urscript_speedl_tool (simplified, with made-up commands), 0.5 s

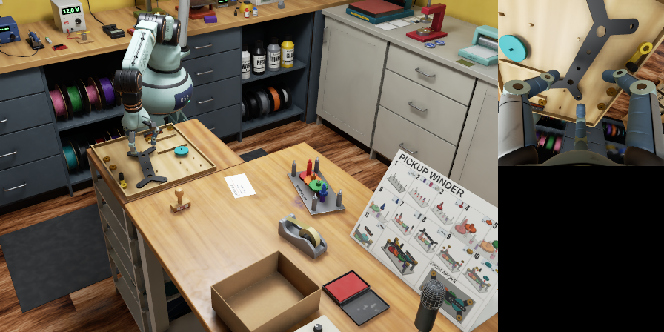R -376 924 1490, 2 100 7, -94 4 -35, 73, tips 0 -45 147, 39 22 147, -39 22 147. Base. Camera 1824, 0 56 83, 100 -1 0

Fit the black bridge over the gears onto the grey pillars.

speedl(in_tool([0.020, 0.000, 0.031, 0.00, -0.01, 0.00]), a=5)
rq_move(123)
set_thumb([0.000, 0.000, 0.000])
set_index([0.000, 0.000, 0.000])
set_middle([0.000, 0.000, 0.000])
set_base([0.000, 0.000, 0.000])
